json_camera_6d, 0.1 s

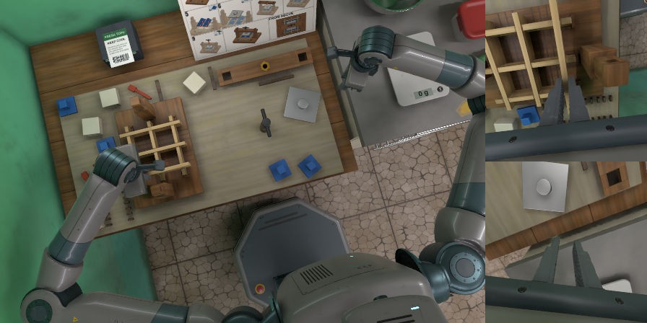R 303 -238 1086, 0 10 100, 26 -96 9, 24. L -284 38 1067, -1 10 100, 25 96 -9, 9. Base. Camera 1199, 0 -10 -100
{"right": {"position": [0.303, -0.238, 1.086], "rotation": [-0.966, -0.256, 0.029, 0.257, -0.962, 0.093], "gripper": 0.024}, "left": {"position": [-0.284, 0.038, 1.067], "rotation": [0.967, -0.251, 0.033, 0.253, 0.963, -0.094], "gripper": 0.009}, "base": [0.000, 0.000, 0.000]}

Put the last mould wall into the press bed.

{"right": {"position": [0.303, -0.238, 1.086], "rotation": [-0.966, -0.256, 0.029, 0.257, -0.962, 0.093], "gripper": 0.024}, "left": {"position": [-0.284, 0.039, 1.073], "rotation": [0.968, -0.251, 0.032, 0.252, 0.963, -0.094], "gripper": 0.000}, "base": [0.000, 0.000, 0.000]}
